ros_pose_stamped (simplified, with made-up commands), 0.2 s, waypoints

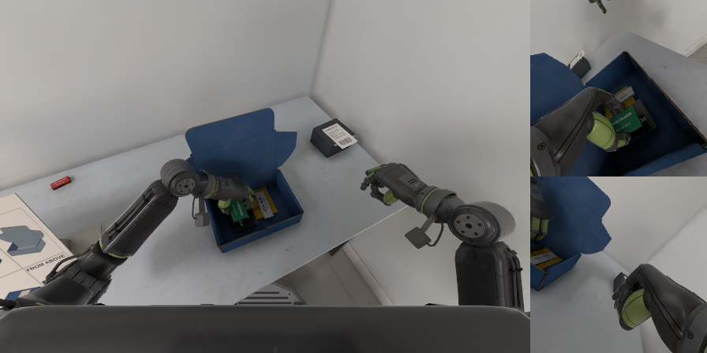R 375 -263 962, 38 19 -91, 81 42 42, 0, tips 21 44 81, 17 48 124, 6 43 74, -10 40 66, -22 39 60. L 367 81 862, -1 0 -100, -39 92 1, 39, tips 15 -17 124, 24 -71 125, 7 -71 125, -10 -43 56, -22 -42 51. Base. Head 0 55. Camera 93 -1 1418, 57 0 -82, 0 -100 0
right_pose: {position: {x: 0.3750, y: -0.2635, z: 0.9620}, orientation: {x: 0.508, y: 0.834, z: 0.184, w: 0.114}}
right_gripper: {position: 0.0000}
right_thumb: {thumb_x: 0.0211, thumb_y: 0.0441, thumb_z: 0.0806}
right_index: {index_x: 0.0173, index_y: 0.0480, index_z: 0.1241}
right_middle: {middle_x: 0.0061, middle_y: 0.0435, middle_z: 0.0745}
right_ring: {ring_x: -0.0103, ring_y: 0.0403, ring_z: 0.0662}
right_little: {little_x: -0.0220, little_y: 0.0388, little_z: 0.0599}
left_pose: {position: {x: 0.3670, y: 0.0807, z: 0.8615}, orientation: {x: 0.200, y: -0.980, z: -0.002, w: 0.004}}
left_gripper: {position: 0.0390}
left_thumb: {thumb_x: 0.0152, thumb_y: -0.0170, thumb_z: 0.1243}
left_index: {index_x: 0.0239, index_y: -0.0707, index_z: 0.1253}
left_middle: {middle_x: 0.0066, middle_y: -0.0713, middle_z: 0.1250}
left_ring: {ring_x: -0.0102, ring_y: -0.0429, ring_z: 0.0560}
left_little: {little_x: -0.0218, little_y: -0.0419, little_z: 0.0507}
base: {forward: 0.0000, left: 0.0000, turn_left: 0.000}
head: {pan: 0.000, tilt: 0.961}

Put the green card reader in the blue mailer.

right_thumb: {thumb_x: 0.0213, thumb_y: 0.0445, thumb_z: 0.0809}
right_index: {index_x: 0.0173, index_y: 0.0481, index_z: 0.1241}
right_middle: {middle_x: 0.0060, middle_y: 0.0433, middle_z: 0.0748}
right_ring: {ring_x: -0.0103, ring_y: 0.0396, ring_z: 0.0665}
right_little: {little_x: -0.0223, little_y: 0.0381, little_z: 0.0600}
left_pose: {position: {x: 0.3686, y: 0.0804, z: 0.8427}, orientation: {x: 0.201, y: -0.980, z: -0.001, w: 0.001}}
left_gripper: {position: 0.0244}
left_thumb: {thumb_x: 0.0171, thumb_y: -0.0438, thumb_z: 0.1175}
left_index: {index_x: 0.0226, index_y: -0.0572, index_z: 0.1221}
left_middle: {middle_x: 0.0055, middle_y: -0.0592, middle_z: 0.1210}
left_ring: {ring_x: -0.0106, ring_y: -0.0424, ring_z: 0.0558}
left_little: {little_x: -0.0214, little_y: -0.0419, little_z: 0.0506}
base: {forward: -0.0001, left: -0.0001, turn_left: 0.000}
